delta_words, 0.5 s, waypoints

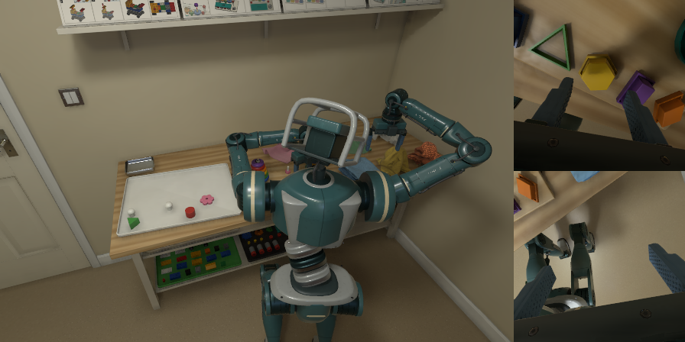R 502 620 1008, 0 100 0, 100 0 -1, 110. L 204 809 1098, 0 100 1, 88 -1 48, 60. Base. Camera 909, -1 59 81, 100 1 0

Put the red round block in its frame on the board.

R tipaway 0 L left 199 up 5 near 43 cw 26 B500500500
